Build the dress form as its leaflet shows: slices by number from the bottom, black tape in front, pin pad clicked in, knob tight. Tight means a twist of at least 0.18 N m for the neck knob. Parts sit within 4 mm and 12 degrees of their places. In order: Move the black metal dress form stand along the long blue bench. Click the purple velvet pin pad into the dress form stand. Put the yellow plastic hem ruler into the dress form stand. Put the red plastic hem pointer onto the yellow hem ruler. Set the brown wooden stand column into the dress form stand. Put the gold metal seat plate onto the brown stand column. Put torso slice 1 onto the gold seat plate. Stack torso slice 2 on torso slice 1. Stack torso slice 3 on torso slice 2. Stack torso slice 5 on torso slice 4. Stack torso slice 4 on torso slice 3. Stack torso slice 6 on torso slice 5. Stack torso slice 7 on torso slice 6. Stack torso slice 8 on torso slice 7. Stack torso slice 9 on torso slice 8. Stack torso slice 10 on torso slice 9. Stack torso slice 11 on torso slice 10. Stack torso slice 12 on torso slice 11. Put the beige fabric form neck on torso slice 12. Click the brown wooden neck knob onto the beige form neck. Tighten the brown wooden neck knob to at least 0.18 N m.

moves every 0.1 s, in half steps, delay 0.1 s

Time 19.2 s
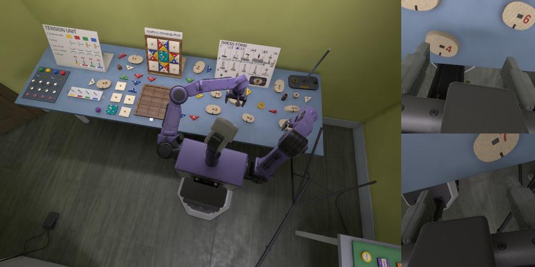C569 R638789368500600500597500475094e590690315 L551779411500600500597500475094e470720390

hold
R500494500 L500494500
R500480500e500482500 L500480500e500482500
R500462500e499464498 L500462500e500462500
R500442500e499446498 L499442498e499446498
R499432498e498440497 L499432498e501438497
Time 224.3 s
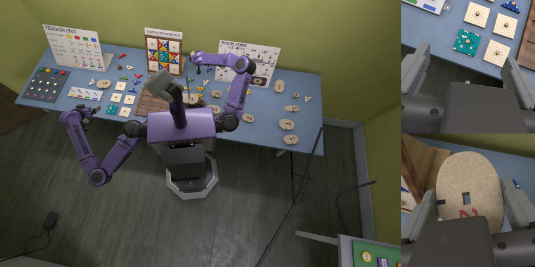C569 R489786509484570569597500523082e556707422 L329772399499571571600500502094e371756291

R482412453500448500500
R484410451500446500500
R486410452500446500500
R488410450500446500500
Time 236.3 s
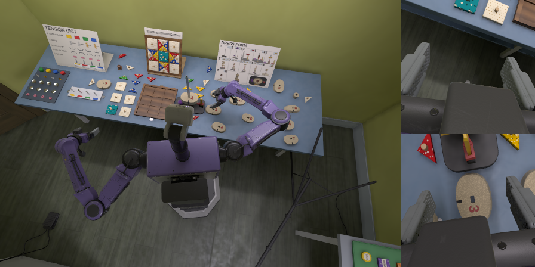C569 R517800427446584509516500599094e600734361 L334773362500571571600500500094e375756253

R583590476496498478500
R562568481497500484500
R536540488
R517518495
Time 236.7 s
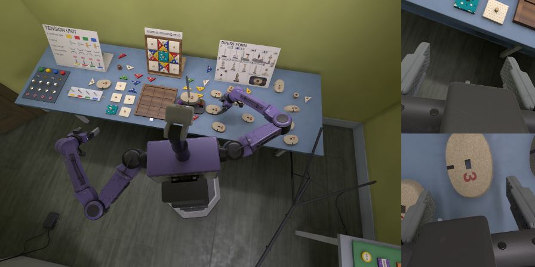C569 R531814424456590507515500599094e603737357 L334772362500571571600500500094e375756253

R506506499
hold
hold
hold
R483508505502500512500
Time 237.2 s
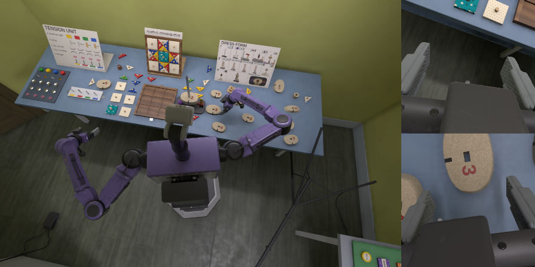C569 R533817423458591506515500599094e603738356 L334772362500571571600500500094e375756253

R463516510504500524500
R444526516506500537500e496530513
R434532519508500545500
R436538519508502545500
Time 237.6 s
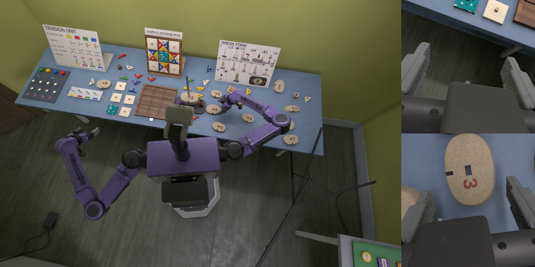C569 R528819424448585508515500599094e603739358 L334772362500571571600500500094e375756253

R446540517509502539500
R461548511507502529500
R479550506
R490540502
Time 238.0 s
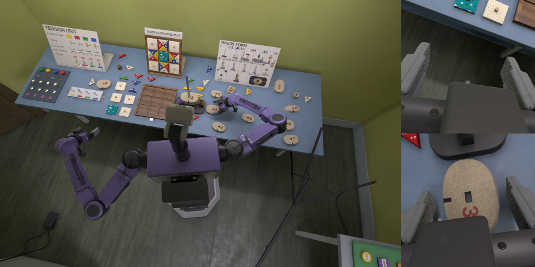C569 R519825426432573510515500599094e601745361 L334772362500571571600500500094e375756253

hold
R500510500
hold
hold
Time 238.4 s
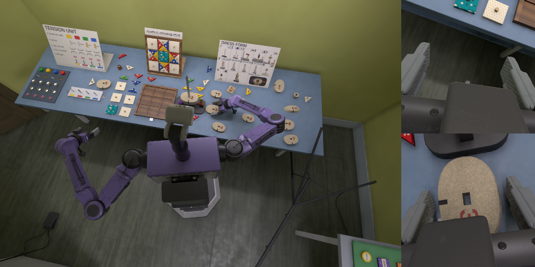C569 R519829427430571511515500599094e600748362 L334772362500571571600500500094e375756253

R500500500500500500460
R500500500500500500460
R500500500500500500460
R500500500500500500490
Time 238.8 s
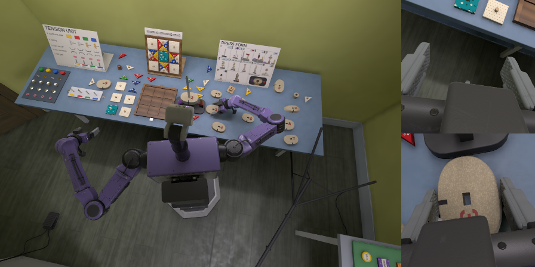C569 R519830427430571511516500599079e600748362 L334772362500571571600500500094e375757253

R500496500500500500490
R500476500500500500490
R500454500
R500436500
R500434500
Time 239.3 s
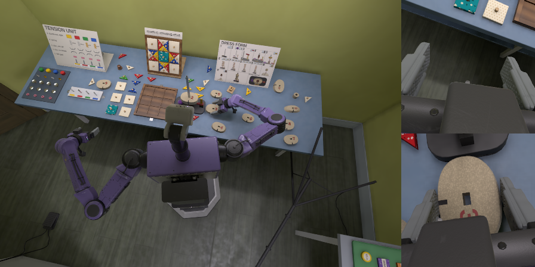C569 R519827427430571511515500599079e600747361 L334772362500571571600500500094e375757253

R500452498
R500472500
hold
hold
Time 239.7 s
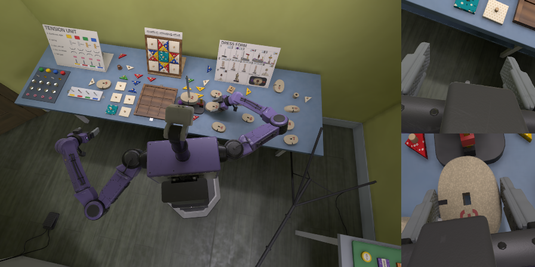C569 R519819426430571511516500599079e602744359 L334772362500571571600500500094e375757253

hold
hold
R494468489
R488436480
R480398467
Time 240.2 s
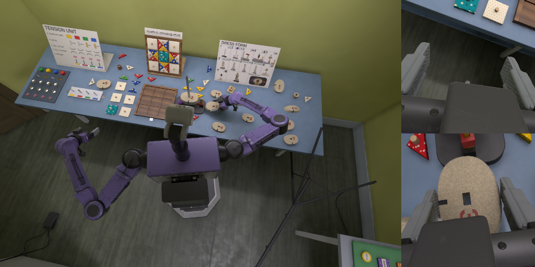C569 R519817426430571511516500599079e602744359 L334772362500571571600500500094e375757253

R475378458
R470366454
R468362455
R465358461
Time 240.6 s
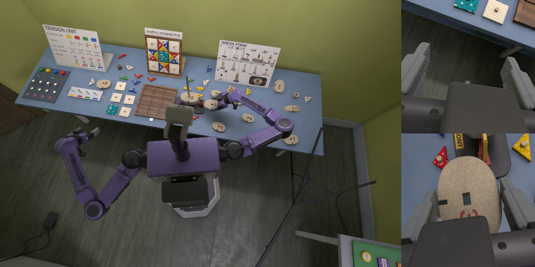C569 R515799420430571512516499599079e605740352 L334772362500571571600500500094e375757253

R462356470
R459356485e495472507
R457358499498500500500e488464522
R452360518e478458540
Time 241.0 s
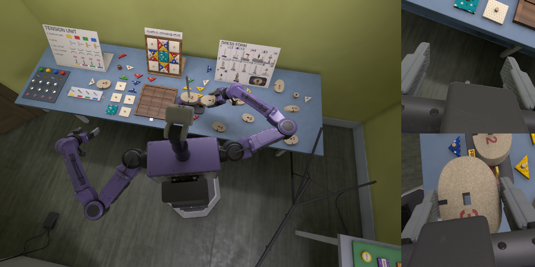C569 R509777416431571512516499599079e606736349 L334772362500571571600500500094e375756253

R449364533500502502500e466446552
R445368548
R443370556
R443372560
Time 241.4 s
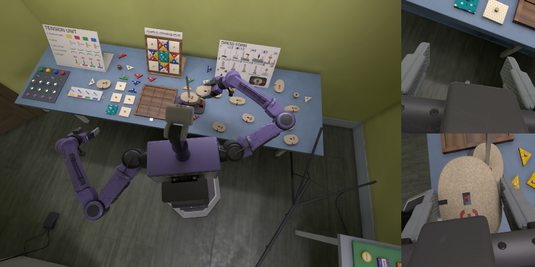C569 R502756421430571512517500599079e602728356 L334772362500571571600500500094e375756253

R444376562
R441386561
R437400557
R427436547e428460553
